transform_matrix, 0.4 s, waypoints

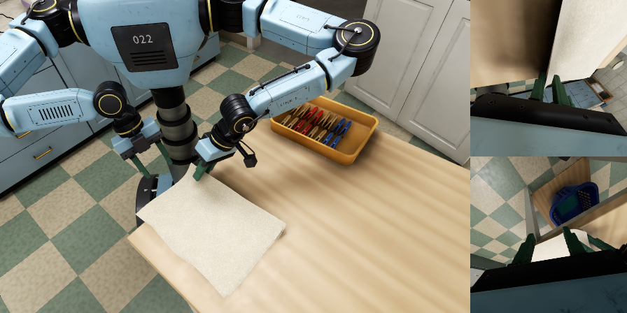R 320 -3 902, 21 29 -93, -48 86 16, 55. L 347 111 888, 9 -51 -85, 63 -63 45, 16. Camera 831 200 1511, -65 0 -76, 7 100 -5
right matrix: -0.853 -0.476 0.213 0.320 -0.410 0.865 0.290 -0.003 -0.322 0.160 -0.933 0.902; gripper: 0.055
left matrix: 0.770 0.631 0.094 0.347 0.580 -0.632 -0.514 0.111 -0.265 0.451 -0.852 0.888; gripper: 0.016

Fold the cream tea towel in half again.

right matrix: -0.919 -0.352 0.177 0.344 -0.221 0.831 0.510 -0.033 -0.326 0.430 -0.842 0.899
left matrix: 0.755 0.628 0.190 0.336 0.634 -0.624 -0.456 0.099 -0.168 0.465 -0.869 0.888
